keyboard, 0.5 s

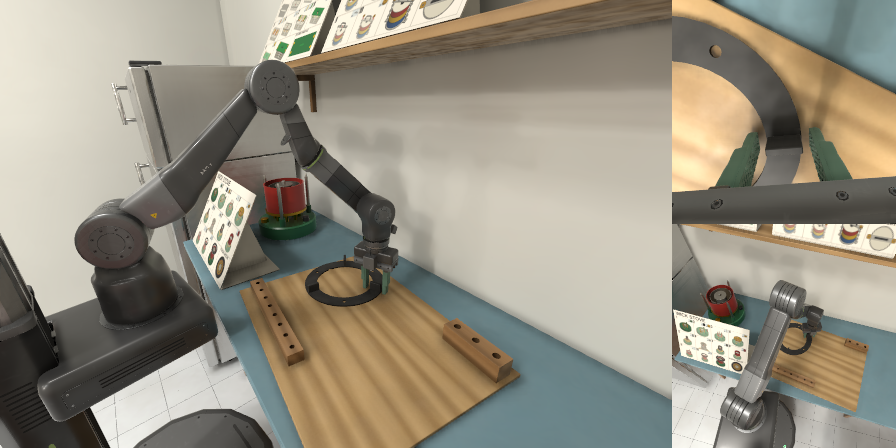R 89 496 726, 0 100 0, 85 0 -53, 49. Base. Camera 520, -2 39 92, 100 4 0

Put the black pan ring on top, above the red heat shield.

> r3 x25
